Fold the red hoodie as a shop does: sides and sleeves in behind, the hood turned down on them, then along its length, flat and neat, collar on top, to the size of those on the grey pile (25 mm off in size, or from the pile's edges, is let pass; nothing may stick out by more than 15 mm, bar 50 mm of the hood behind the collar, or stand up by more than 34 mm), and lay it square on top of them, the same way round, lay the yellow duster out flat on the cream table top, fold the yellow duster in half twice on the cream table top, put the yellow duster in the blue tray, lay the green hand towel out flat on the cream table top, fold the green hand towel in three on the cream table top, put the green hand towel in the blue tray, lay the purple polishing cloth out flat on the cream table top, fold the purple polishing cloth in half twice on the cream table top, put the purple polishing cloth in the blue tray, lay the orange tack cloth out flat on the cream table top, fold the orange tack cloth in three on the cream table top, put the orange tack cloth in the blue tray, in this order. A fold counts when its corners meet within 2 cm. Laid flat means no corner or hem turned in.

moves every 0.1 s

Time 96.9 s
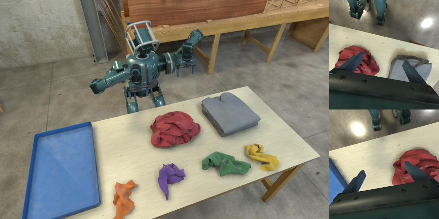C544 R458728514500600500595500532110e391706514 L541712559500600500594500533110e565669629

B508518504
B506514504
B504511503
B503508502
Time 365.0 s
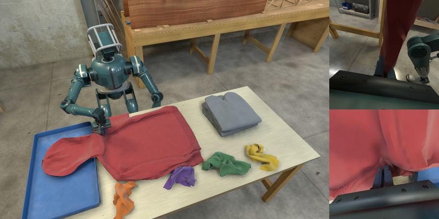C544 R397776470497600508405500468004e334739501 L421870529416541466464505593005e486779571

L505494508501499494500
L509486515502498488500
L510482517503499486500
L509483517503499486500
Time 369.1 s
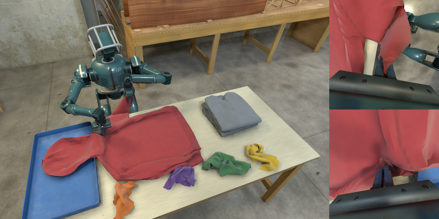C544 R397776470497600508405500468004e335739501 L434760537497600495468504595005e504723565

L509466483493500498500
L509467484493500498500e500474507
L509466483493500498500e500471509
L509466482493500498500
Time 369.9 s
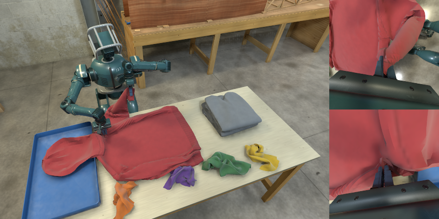C544 R397776470498600508405500468004e334739501 L442729521503596474469526591005e502701571

L509466482493499499500e495483505
L510467481493500498500e495478510
L515473478492500497500
L520479474492500496500
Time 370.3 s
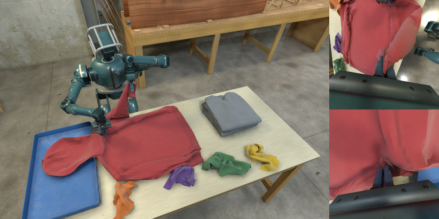C544 R397776470497600508405500468004e334739501 L446716514506594465469535589005e500694573

L524482472492499496500
L523481473492499496500
L523481473492500496500
L523482472492500496500
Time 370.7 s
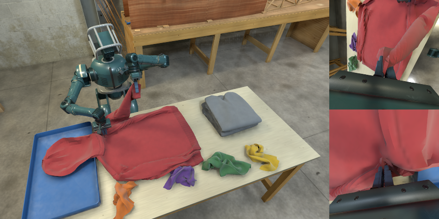C544 R397776470497600508405500468004e334739501 L458707501512588454471547583005e499693573

L523481472492499496500
L522481473492499496500e495494500
L523481473492499496500
L523481472492499496500
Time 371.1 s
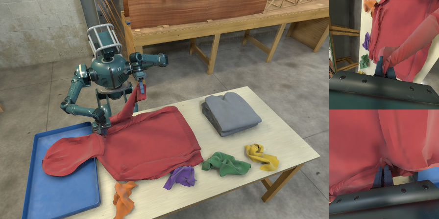C544 R397776470497600508405500468004e334739501 L468699488518581445474558577005e497691572

L522490471493500497500
L521500471494500498500
L521505471495500498500
L521505471496500499500
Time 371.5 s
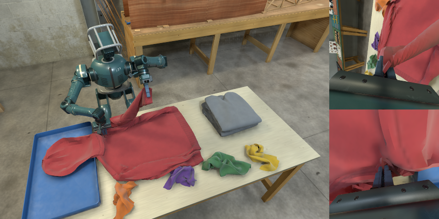C544 R397776470497600508405500468004e335739501 L478697476521576438476565572005e495692569

L521504471496500499500
L521504471496500499500
L521504471495500498500
L519505473495500498500
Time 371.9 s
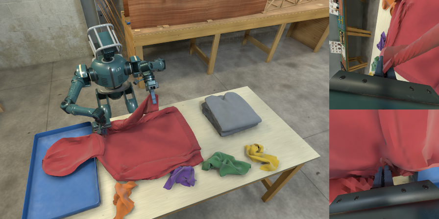C544 R397776470497600508405500468004e335739501 L488699463522572434477569568005e492695563

L511503484
hold
L500499500
hold
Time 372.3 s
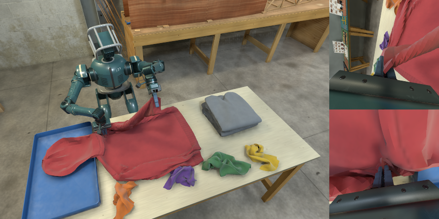C544 R397776470498600508405500468004e334739501 L491700459523570432478571567005e491696561

hold
hold
hold
hold
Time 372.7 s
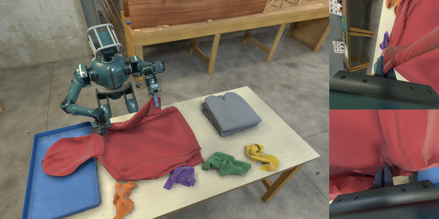C544 R397776470498600508405500468004e334739501 L491700459523570433478571567005e491696561

hold
hold
hold
hold
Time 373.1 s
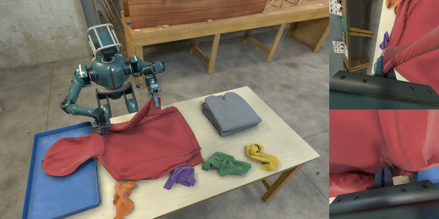C544 R397776470498600508405500468004e335739501 L491700459523570433478571567005e491696561

hold
hold
hold
hold
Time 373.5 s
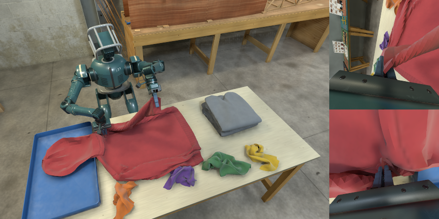C544 R397776470498600508405500468004e334739501 L491700459523570433478571567005e491696561

hold
hold
L501501501
L508509503499500500500
L516518506498500500500
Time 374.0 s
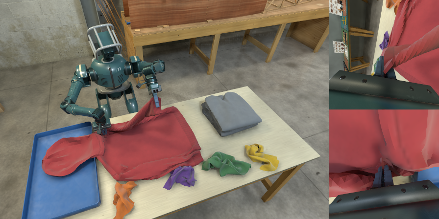C544 R397776470498600508405500468004e334739501 L492702459523570432478572566005e493697563

L519523508498500500500
L518523509498500499500
L517522508497500499500
L517523508
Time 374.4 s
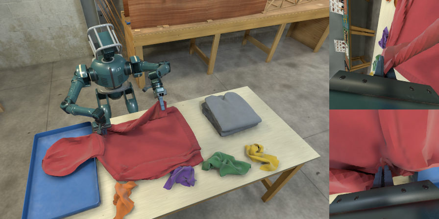C544 R397776470498600508405500468004e334739501 L500712463524567430478574564005e503704569

L518523509498500500500
L518522509498500500500
L518522508498500499500
L518523508498500499500
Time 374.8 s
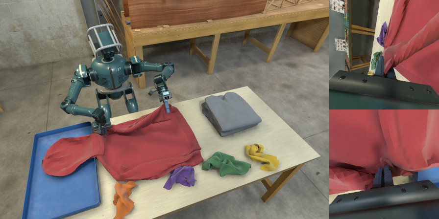C544 R397776470498600508405500468004e334739501 L508722467524565428479576561005e510711576

L518523508498500500500
L519522507497500500500
L519523507
L518523508498500499500
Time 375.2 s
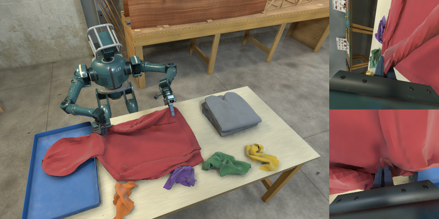C544 R397776470498600508405500468004e334739501 L516732471524563426479578559005e515717583

L514523512498500499500e510509519
L510523516498500499500
L509522517498500499500
L509524517498500500500
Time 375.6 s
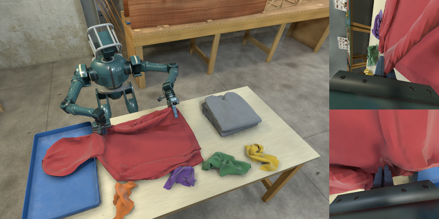C544 R397776470498600508405500468004e334738501 L521743477526560424481580557005e519721592

L508523516498500500500
L508522516498500499500
L509523517
L509523518498500500500
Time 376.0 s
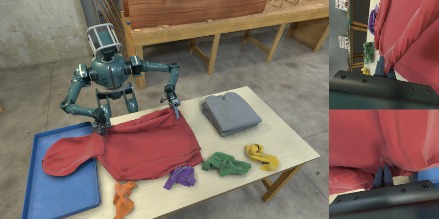C544 R397776470498600508405500468004e334738501 L525753485526558423481582555005e521726601

L508522517498500500500
L507521517498500499500
L504520515
L502520513499500500500
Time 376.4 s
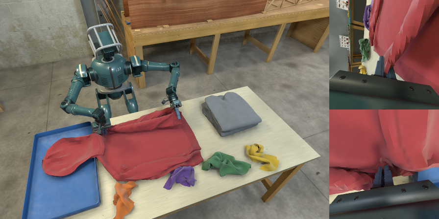C544 R397776470498600508405500468004e334738501 L528761491526556421482583553005e523729610

L501519511498499500500
L500518511498500499500
L500518512499500499500
L500517512499500500500
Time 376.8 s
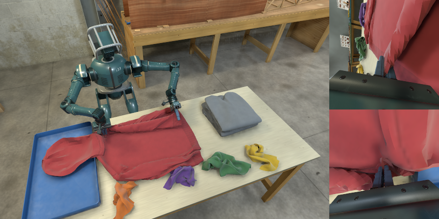C544 R397776470498600508405500468004e334738501 L528771497527554420482584551005e523732615

L501510507499500500500
L500503502
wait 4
L501499500
hold
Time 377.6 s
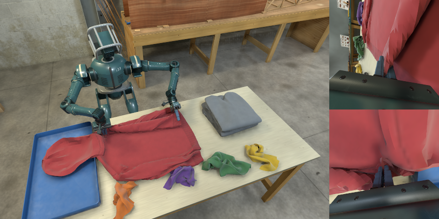C544 R397776470498600508405500468004e334738501 L528773499527553420482585550005e523732617

hold
L501500500
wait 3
L503495486
L506489471
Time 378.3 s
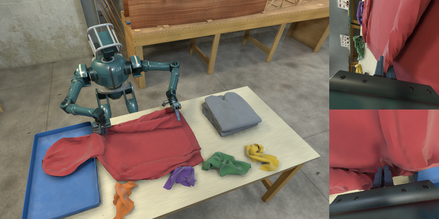C544 R397776470498600508405500468004e334738501 L529772497527553420482585550005e523732615

L507487465500500499500e499494468
L507489467
R500503499 L506495469499499499500
R500506499e498496500 L505505470
